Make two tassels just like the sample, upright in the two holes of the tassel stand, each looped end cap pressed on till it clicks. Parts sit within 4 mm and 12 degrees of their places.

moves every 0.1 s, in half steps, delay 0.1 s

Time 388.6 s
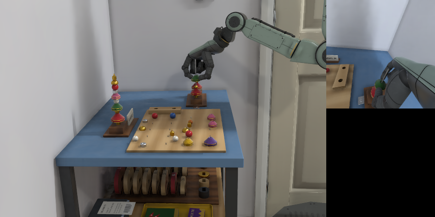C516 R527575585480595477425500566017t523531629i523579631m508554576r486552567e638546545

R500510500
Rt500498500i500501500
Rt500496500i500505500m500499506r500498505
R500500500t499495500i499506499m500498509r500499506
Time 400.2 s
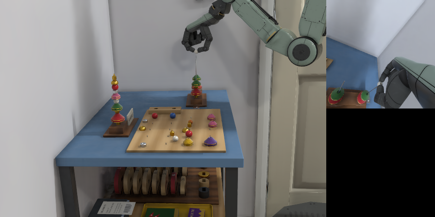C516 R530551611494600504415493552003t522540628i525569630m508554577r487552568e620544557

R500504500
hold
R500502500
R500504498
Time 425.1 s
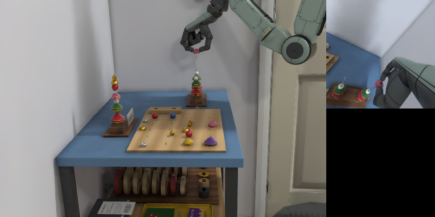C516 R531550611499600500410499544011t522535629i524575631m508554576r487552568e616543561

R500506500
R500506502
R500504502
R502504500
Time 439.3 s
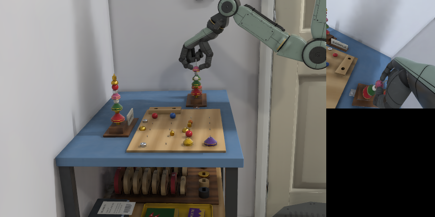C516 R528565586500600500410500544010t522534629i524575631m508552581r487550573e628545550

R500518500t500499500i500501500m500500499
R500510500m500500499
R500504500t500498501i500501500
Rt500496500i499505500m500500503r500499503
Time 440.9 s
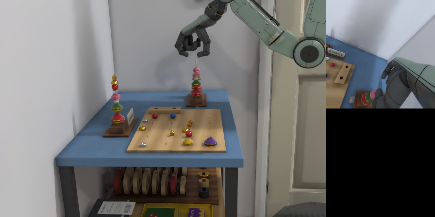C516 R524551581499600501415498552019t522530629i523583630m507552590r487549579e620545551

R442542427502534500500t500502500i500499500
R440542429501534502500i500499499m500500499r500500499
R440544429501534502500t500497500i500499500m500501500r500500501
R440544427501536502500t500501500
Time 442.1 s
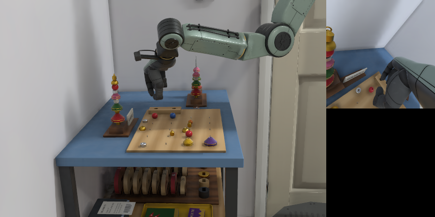C516 R488578537499600507473493596012t522534629i523578631m508552589r487549580e584531531

R470538465500516502500
R478542474500514502500
R487538484
R496532493
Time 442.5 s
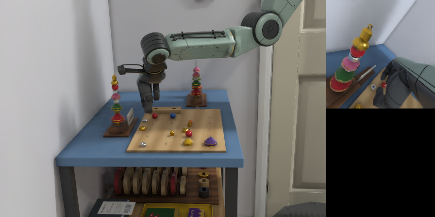C516 R482586529499600508485492599012t522534629i523578631m508552590r487548580e572521524

R500518498
R500504500
hold
hold
R499506506
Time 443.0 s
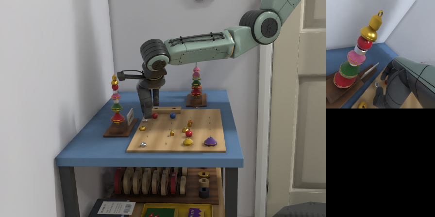C516 R482589529499600507485492599012t522534629i523578631m508552590r487548580e571520523

R498512510
R498514510
R498514508
R499514506
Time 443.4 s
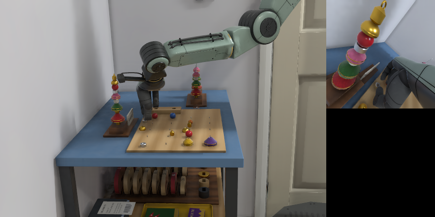C516 R481591530499600507484492599012t522534629i523578631m508552590r487548580e571519524

R499514504
R498512501
R498508500
R500506498
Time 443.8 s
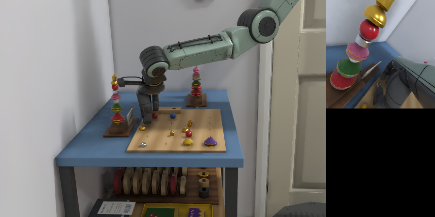C516 R481595531499600507484492598012t522534629i523578631m508552590r487548580e570518524

hold
hold
Rt500502500i500498500
Rt500505500i500495500
Ri500495500
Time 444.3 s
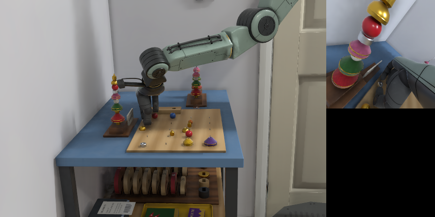C516 R481595531499600507485492599012t522534629i523578631m508552590r487548580e569518524

Ri500495500
Ri501495500
Rt500501500i501495500
Rt500497500i500499499
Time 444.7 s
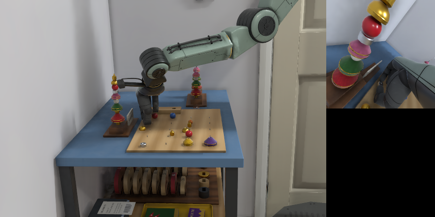C516 R481595531499600507484492599005t522539629i524573631m508552590r487548580e569518524

Rt501500499i500498498m500500498r500500498
Rt501502498i500498498m500499496r500500496
Rt501504499i501496499
R500498500t500503499m500500496r500500496
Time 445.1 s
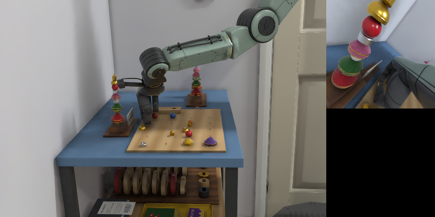C516 R481595531499600507484492599004t522538628i524570630m508552588r487548578e569518524

R500494500m500500496r500500497
R500486500t500504499i501496498m500500496r500500497
R500472500m500500496r500500497
R502464500i500495498m500500496r500501497
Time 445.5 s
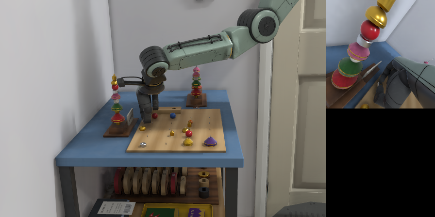C516 R481594531499600507484492598003t522538628i525569631m508552583r487548574e570519524

R500462500
R500468500m500501497r500501498
R500482502
Rt500505498m500502498r500501498
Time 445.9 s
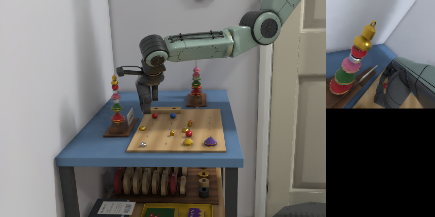C516 R481586531498600507484493599003t522538629i524569631m508552578r487549571e571520525

R500500500
hold
R501498502
R507492512
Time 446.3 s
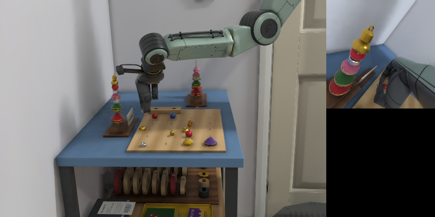C516 R481585531499600507484492599004t522538629i524569631m508554577r487550569e571520525

R517484523
R529474540500498500500
R538466555500496500500
R543460565500496500500
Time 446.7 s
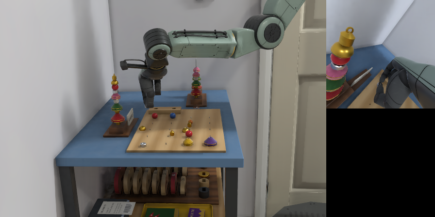C516 R483583534499600507484492598004t522538629i524569631m508554576r487550569e576525528

R547454574500496498500
R550452579500496498500
R550450579500494500500
R551450577502494499500
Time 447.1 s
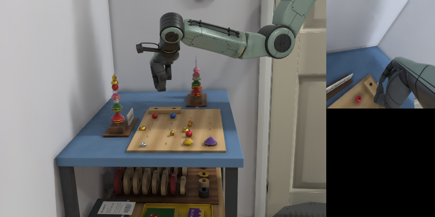C516 R494572552498600507480493598004t522538629i524569631m508554576r487550569e588533536

R551450577502496499500
R551450577502496499500
R550452579502496499500
R552452579500496500500
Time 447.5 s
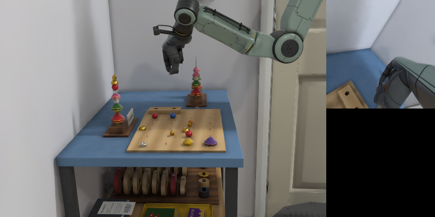C516 R504562567498600507477493597004t522538629i524569631m508554576r487550569e597538543

R554454578500496500500
R556462578502494499500
R557476583502494499500
R555486582500496498500
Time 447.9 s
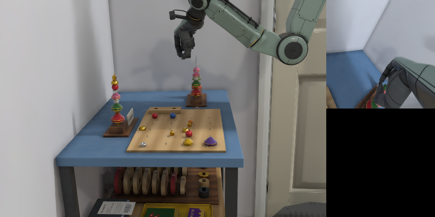C516 R518551586497600507472493596004t522538629i524569631m508554576r487550569e604541549

R551494581500496498500
R542498569502496500500
R532498552
R526498537
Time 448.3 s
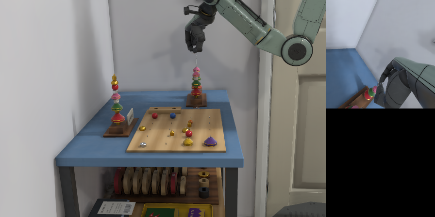C516 R529549604497600506468493595004t522538629i524569631m508554576r487550569e611543553

R519500530
R513500520
Rt501504499i501496498r500501500
Rt501502499i501497498m500499502r500500501
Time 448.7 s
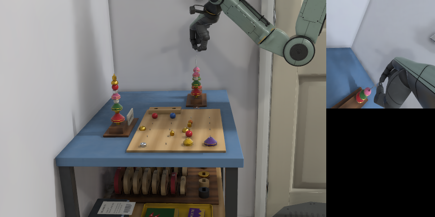C516 R533549610497600507468493595004t522538629i524569631m508554576r487550569e614543555

Rm500499504r500500502
Rr500499503
R498502501t500503499i500498499m500500503
R494504500
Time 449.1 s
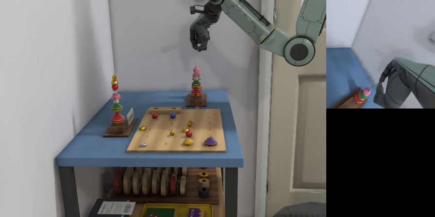C516 R533549610497600507468492595004t523538629i525569630m508553579r487550570e614543555

R492504500
R490504499
R492504498
R496504499
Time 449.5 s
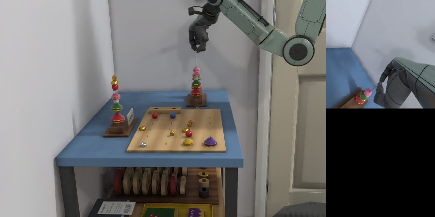C516 R532550611498600507469492595004t522538629i524569631m508553581r487550572e613543555

R498504500
R498504500
R500504500
hold
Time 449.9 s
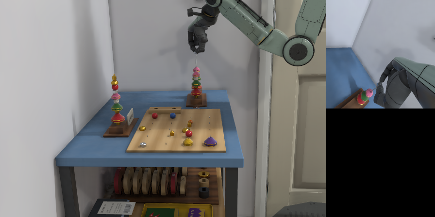C516 R531551610497600507469492595004t522538629i524569631m508553581r487550572e613543555

R500504500
R500504500
R502504500
R502504500
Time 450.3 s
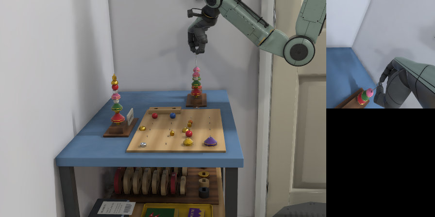C516 R531552610497600507469492595004t522538629i524569631m508553581r487550572e613543554

R500504500
R500504500
R500506500
R498506500
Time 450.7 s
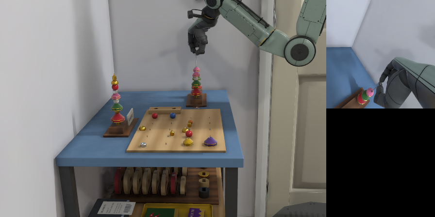C516 R531553610497600507469492595004t522538629i524569631m508553581r487550572e614543554

R498504500
R500502500
hold
hold
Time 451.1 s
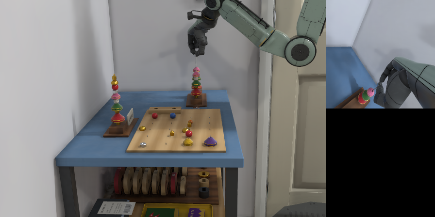C516 R531554610497600507469492595004t522538629i524569631m508553581r487550572e614543554

R500502500
R500512500
R500524500
R502536500
R500540500t500502499m500500501r500500501
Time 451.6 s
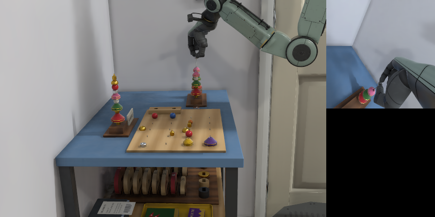C516 R531555610498600507468492595004t522538629i524569631m508553581r487550572e616544554

R500534500t500501500i500499500m500500501
R500522500t500499500i500501500m500500499r500500499
R500510500500498500500m500500499r500500499
R500504498t500498500i500502500
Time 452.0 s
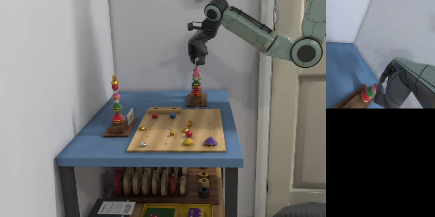C516 R531563611498600507469492595004t522538629i524569631m508553582r487550573e619544553

R500502500500500500500t500496500i499506500m500500503r500499503
Rt500493501i499509500m500500506r500499506
Rt500496500m500500507r500499506
Rt500499500r500500505
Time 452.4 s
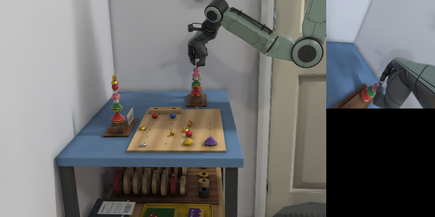C516 R531564611498600507468493594009t522535629i524573631m508553583r487549573e619544552

R500496500m500500503
R500482500
R498464500
R499442498
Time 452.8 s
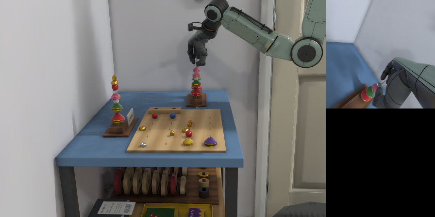C516 R531563611498600507468492594014t522533629i523579631m508553589r487549579e619544553

R496428491t500501500i500499500
R487442462500496500500
R477464430500492500500
R469482410500492498500
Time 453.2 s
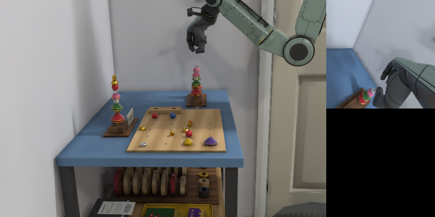C516 R530550607497600507467492594013t522534629i523579631m508553589r487549579e612543554

R466494400499492498500
R462504399498490500500
R461510401498490500500
R466518400498490500500
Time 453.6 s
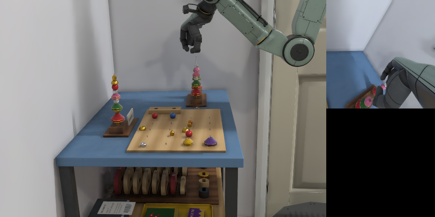C516 R523547589497600508462492592013t522534629i523578631m508553589r487549579e609542549

R468522401498490500500
R467528403498490500500
R467532405498490500500
R462532406498490501500
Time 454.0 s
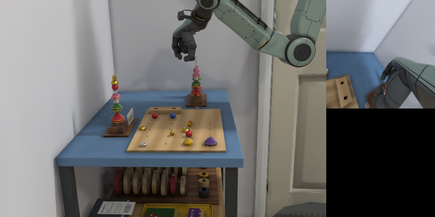C516 R516551567497600507455492589013t522534629i523578631m508553589r487549579e606542543

R460530405498490501500
R462532406498490500500
R466536409498490500500
R466534409500490502500
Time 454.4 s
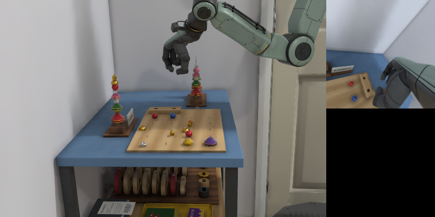C516 R508558546497600507449492586013t522534629i523578631m508553589r487549579e602540537

R466534407500492502500
R467534405498492501500
R467534405498490501500
R467532405498490500500
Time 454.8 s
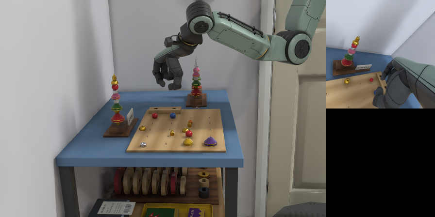C516 R499567523496600507443492582013t522534629i523578631m508553589r487549579e597537529

R465532404498490500500
R464532406498490501500
R466532407498490501500
R466532407498490501500
